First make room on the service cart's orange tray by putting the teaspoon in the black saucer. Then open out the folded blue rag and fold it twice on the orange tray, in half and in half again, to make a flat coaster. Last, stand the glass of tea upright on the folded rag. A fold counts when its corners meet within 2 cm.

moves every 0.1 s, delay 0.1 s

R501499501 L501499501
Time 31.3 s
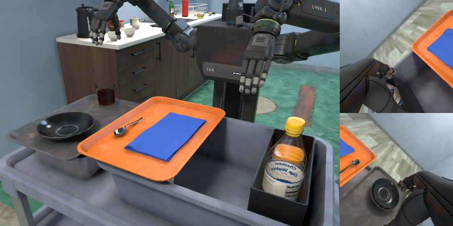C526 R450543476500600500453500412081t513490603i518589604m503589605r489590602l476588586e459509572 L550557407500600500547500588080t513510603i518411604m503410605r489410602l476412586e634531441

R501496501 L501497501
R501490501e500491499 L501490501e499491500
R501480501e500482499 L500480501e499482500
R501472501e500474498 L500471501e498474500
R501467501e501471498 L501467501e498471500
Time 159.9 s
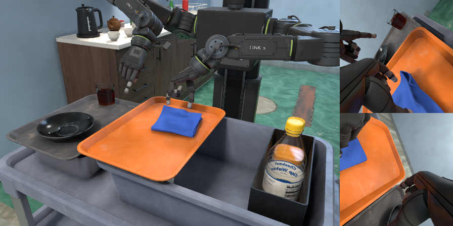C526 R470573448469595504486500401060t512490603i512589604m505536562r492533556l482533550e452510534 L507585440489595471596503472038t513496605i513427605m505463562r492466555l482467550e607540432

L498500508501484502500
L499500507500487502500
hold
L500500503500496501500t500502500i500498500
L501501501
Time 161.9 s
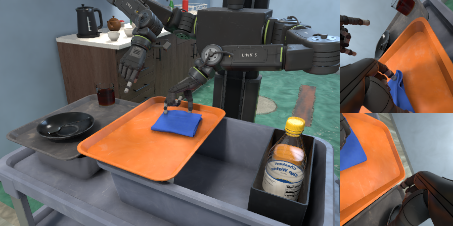C526 R470573448469595504486500401060t512490603i512589604m505536562r492533556l482533550e452510534 L506594443492595469599506491042t513499604i513424605m505463562r492466555l482467550e604545432

L501500501
hold
hold
hold
Li500499500
hold
Lt500499500
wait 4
Li500500501
hold
Li500501500
Lt501497501
Lt500490501i500507501m500500499r500500499l500500498
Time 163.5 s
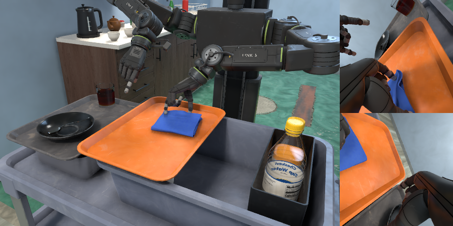C526 R470573448469595504486500401060t512490603i512589604m505536562r492533556l482533550e452510534 L506594443492595469599506491041t512497605i513423606m505463562r492466555l482467550e604545432

Lt501483499i501514500m500500497r500500497l501500498
Lt501487499l501500498
Lt501492499m500500497r500500498l501499498
Lt500492499i500509499m500500497r500500498l501500498
Lt500494499i500506499r500500498l500500498
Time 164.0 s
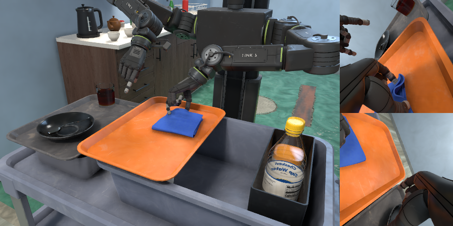C526 R470573448469595504486500401060t512490603i512589604m505536562r492533556l482533550e452510534 L506594443492595469599506491018t513481604i513437606m505463558r492466552l483467547e604545432

Lm500500497r500500498l500500498
Lr500499498
Lt499500501m500500499l500499499
Lm500500502r500500501l500499501
Lm500500503l500500502
Lm500500503r500500502
Lm500500502r500500502
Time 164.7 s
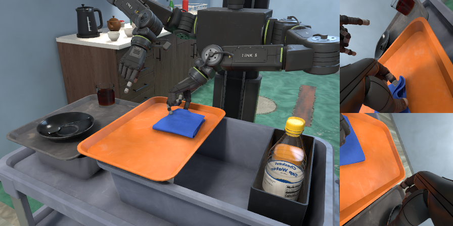C526 R470573448469595504486500401060t512490603i512589604m505536562r492533556l482533550e452510534 L506594443492595469599506491013t513477604i513440605m505463559r492466552l482467547e604545432

Lm500500502l500500501
Lr500500502l500500501
Li500500501l500500501
Lm500500501
Lt500502500i500499500l500500501
Lt500512502i499489501m500500501r500501501
Lt500526501i500478501m500500502l500500501
Lt500529498i500475498r499500501l500501501
Lt500521497i501480496
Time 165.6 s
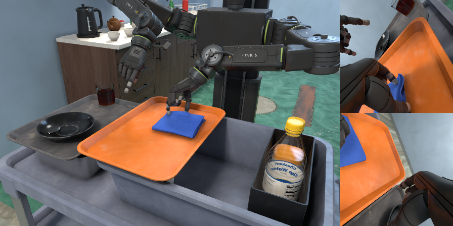C526 R470573448469595504486500401060t512490603i512589604m505536562r492533556l482533550e452510534 L506594443492595469599506491040t513496606i512423607m505464562r492466555l482467549e604545432

Li501487496r500500501
Li501490496
Li500497499
Li500502501
L501500501
L501501500i500502501
L501502500
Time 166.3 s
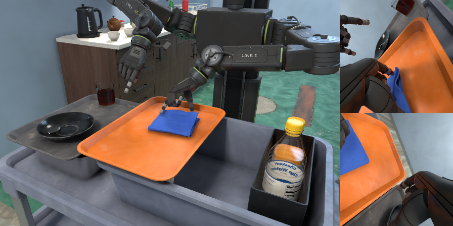C526 R470573448469595504486500401060t512490603i512589604m505536562r492533556l482533550e452510534 L506595443492595469599506491061t512511603i513410603m505463562r492466556l482468550e604545432

L501502500
L501502501
L501502501
Li500501500
hold
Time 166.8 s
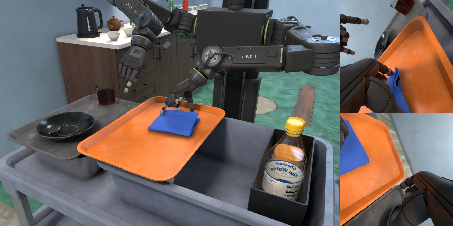C526 R470573448469595504486500401060t512490603i512589604m505536562r492533556l482533550e452510534 L506595443492595469599506491061t512511603i513410604m505463562r492466556l482468550e604546432

hold
Lt501499500i500501501
Lt502499500i500502501
hold
hold
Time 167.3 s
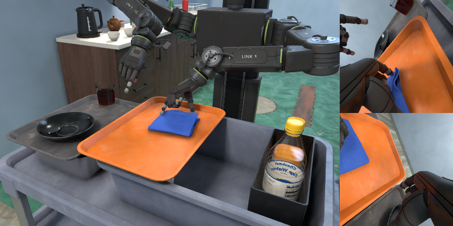C526 R470573448469595504486500401060t512490603i512589604m505536562r492533556l482533550e452510534 L506595443492595469599506491061t513510603i512411604m505463562r492466556l482468550e604546432

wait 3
Li501502501
Lt500499500
hold
Lt500498500i501503501
Lt501498500
Lt501497500
hold
Lt500498500
Li500501500
hold
Li500502500
Li500503501
L500501500i501504501
Li501505501
Li501506502
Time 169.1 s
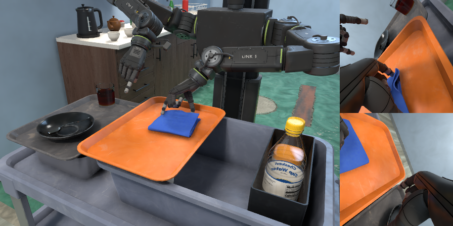C526 R470573448469595504486500401060t512490603i512589604m505536562r492533556l482533550e452510534 L506595443492595469599506491055t513507603i513415605m505463562r492466556l482468550e604546432

Li501506502
Li501506502
Li501506501
Li501506501
Lt501500500
Li501505501
hold
L501497501500500500500i501506501
L501491501
